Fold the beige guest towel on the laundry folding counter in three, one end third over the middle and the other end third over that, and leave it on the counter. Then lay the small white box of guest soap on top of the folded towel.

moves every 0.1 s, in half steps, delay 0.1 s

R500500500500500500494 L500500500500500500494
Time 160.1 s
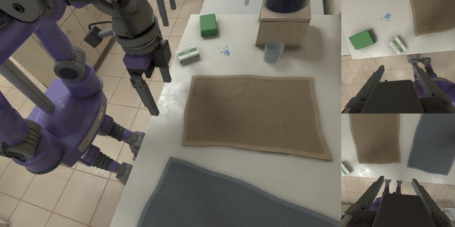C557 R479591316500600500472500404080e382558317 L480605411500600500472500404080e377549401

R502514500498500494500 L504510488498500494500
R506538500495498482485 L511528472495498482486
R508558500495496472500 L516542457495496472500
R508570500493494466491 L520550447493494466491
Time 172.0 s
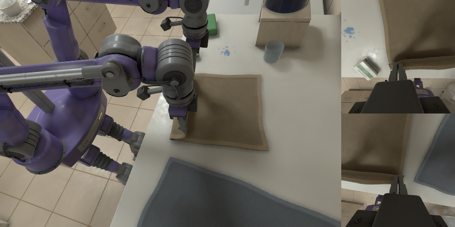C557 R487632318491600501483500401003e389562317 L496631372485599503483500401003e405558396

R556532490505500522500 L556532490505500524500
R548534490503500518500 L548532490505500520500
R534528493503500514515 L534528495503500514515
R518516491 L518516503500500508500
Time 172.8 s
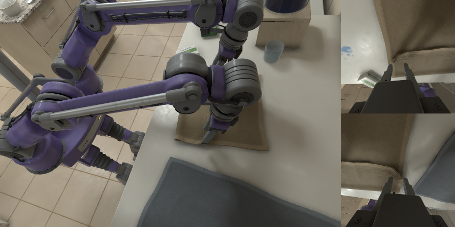C557 R500640313471596505483500401031e416590315 L510640372463593506484500401031e432580390

R504500496500500498500 L504500502500500498500
R514494497498500490500 L514492497500500490500
R528488495497500482496 L528486493497500482496
R552484492495500474500 L552486490495500474500
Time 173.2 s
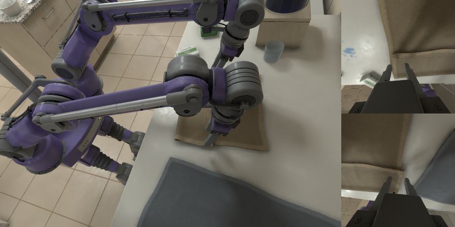C557 R502640312474596504483500401036e416590315 L512640373465594506484500401036e432580391

R568486489495500468495 L568486487495500466495
R568490491493500464500 L568490487494500462500
R560494492492500460500 L560494488493500462500
R560496492494500460500 L559496486492500460500
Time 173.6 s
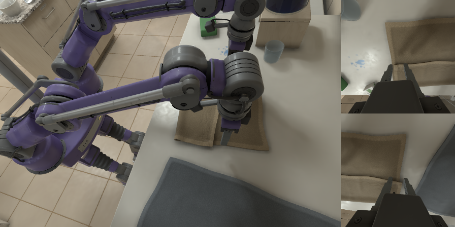C557 R516637310499600500483500401031e414587315 L526637370491600502484500401031e430578391

R566498491494500460497 L563498485494500460500
R566502491492500460500 L565504485494500460500
R560506492493500462500 L562508488493500462497
R558510494495498472500 L558510488495500472500
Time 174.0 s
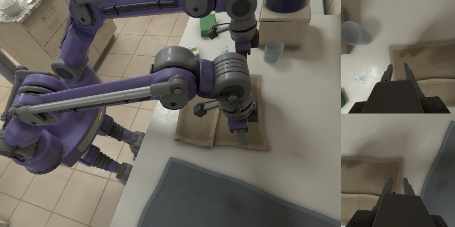C557 R528637308524597496483500401028e410581316 L538637367516599498484500401031e427574392

R560514492497498482500 L560514488497500482500
R558522492 L558522488
R546524492 L546524492
R524514497500500498500 L524516497
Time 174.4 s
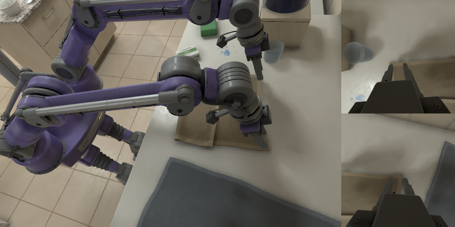C557 R541640307538592494484500401028e414586315 L550640364530595495484500401028e430578391

R506504500
hold
hold
R502516504500498500500 L498516506500496500500
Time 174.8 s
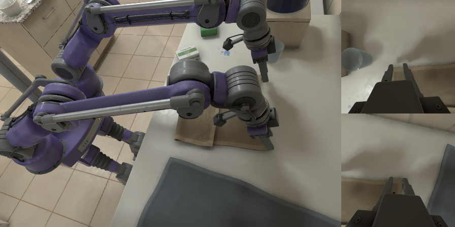C557 R544641306539592494484500401028e417591315 L553642364530595495484500401028e434582390

R504532508500496500500 L494530510500494500500
R502534510 L492532510
R502526506500498500500 L494526506500498500500
R500518502 L498518502
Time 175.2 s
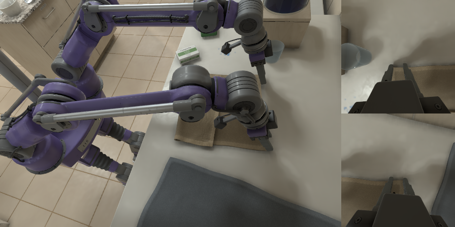C557 R544647308539592495486500401028e416590316 L552647366530595496486500401028e432580391

R500512500 L500510500
L502510500
R502510502500500502490 L502510500500500500490
R502510506 L502508496
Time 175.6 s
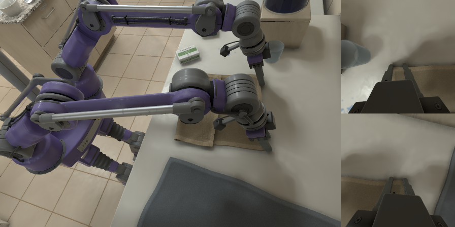C557 R544648308540592495487500401028e416590316 L552648366531595496487500401028e432579391

R502510510500500502490 L502510490500500502490
R505510514500500502491 L501510484500500502490
R507510518500500502491 L501510482500500502491
R506510512500500502495 L502510488500500500494
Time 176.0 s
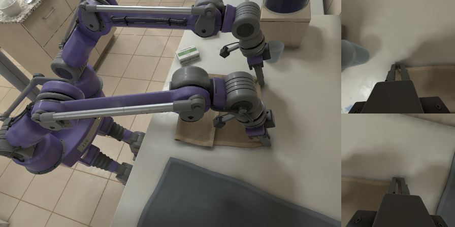C557 R544648310539592495487500401009e416590316 L552648364531595496487500401013e432580390

R504510506
L504510496
hold
hold
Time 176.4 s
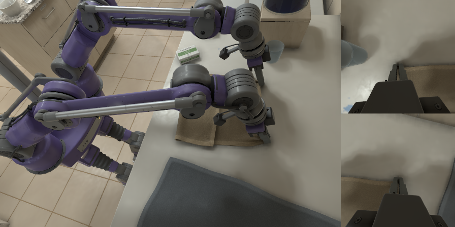C557 R544648311539592494487500401003e417591317 L551648363531595496487500401005e432579390

R504510502502500500490
hold
hold
R504510502500500502500
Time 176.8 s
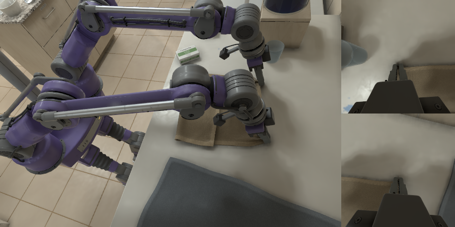C557 R544648311539592495486500401003e416590317 L551648363531595496487500401005e432580390

hold
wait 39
R504508502 L504508496
R502500502 L502500496
R500490502 L500488496
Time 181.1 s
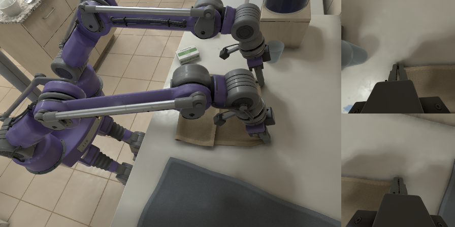C557 R544648311539592495486500401003e417591317 L552648363531595496487500401005e432580390

R494476502 L494476498
R488468502 L488466500500500500495
R490476500 L490476502
hold
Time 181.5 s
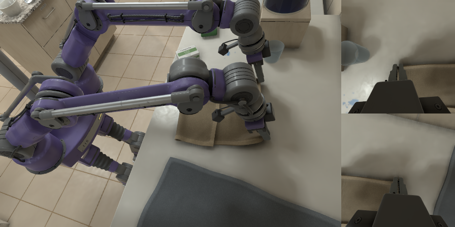C557 R543643311539592495487500401003e415588317 L550642363531595496487500401003e430577390

hold
hold
hold
hold
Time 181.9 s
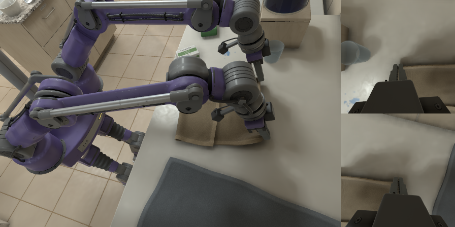C557 R543643311539592495486500401003e415588317 L550643363531595496487500401003e430577390

L500500500
R496498500 L496496500
R480484503498500494500 L480484505500502494500
R462468504498502488500 L460470508498502488500
